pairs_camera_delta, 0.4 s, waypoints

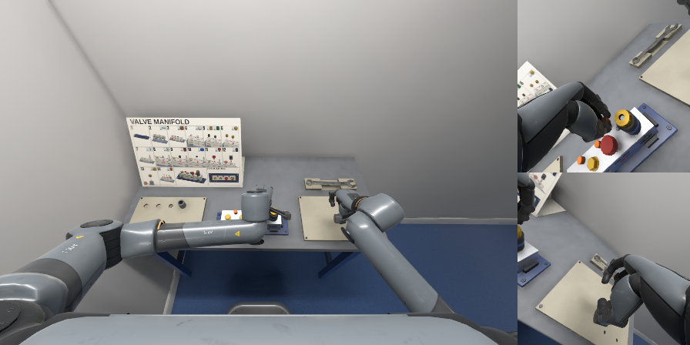R 270 135 665, 0 63 78, -1 -78 63, 16, tips 17 24 107, 26 69 109, 6 44 75, -13 40 66. L 25 125 713, 0 62 79, -17 78 -61, 5, tips 17 -37 123, 25 -58 124, 6 -58 124, -13 -42 57. Base. Head 0 52. Camera 752, 0 -62 -78

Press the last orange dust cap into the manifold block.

R: position x=+0 y=+0 z=+0 rotation rx=+0.4 ry=+0.1 rz=-0.2 grip=+1 thumb thumb_x=+0 thumb_y=-1 thumb_z=+0 index index_x=+0 index_y=+0 index_z=+0 middle middle_x=+0 middle_y=+0 middle_z=-1 ring ring_x=+0 ring_y=+0 ring_z=+0 | L: position x=+1 y=+12 z=+14 rotation rx=+0.1 ry=-0.1 rz=-0.7 grip=-5 thumb thumb_x=+6 thumb_y=-35 thumb_z=-18 index index_x=-2 index_y=+20 index_z=-9 middle middle_x=+0 middle_y=+18 middle_z=-10 ring ring_x=+0 ring_y=-1 ring_z=+0 | base forward=+0 left=+0 turn_left=+0.0 | head pan=+0.1 tilt=+0.0
